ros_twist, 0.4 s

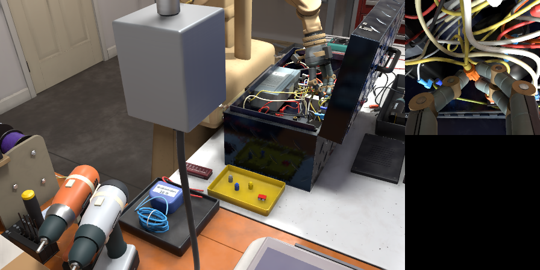R 14 425 148, 25 36 -90, -92 37 -11, 5, tips 0 -10 123, 10 10 123, -10 9 124. Camera 991 668 647, -70 -46 -54, -52 85 -5

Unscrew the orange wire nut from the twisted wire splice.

twist: {linear: {x: 0.000, y: -0.001, z: -0.002}, angular: {x: 0.00, y: 0.17, z: 0.00}}
gripper: {position: 0.001}
thumb: {thumb_x: 0.000, thumb_y: 0.009, thumb_z: -0.006}
index: {index_x: 0.000, index_y: -0.005, index_z: -0.003}
middle: {middle_x: 0.000, middle_y: -0.002, middle_z: -0.003}
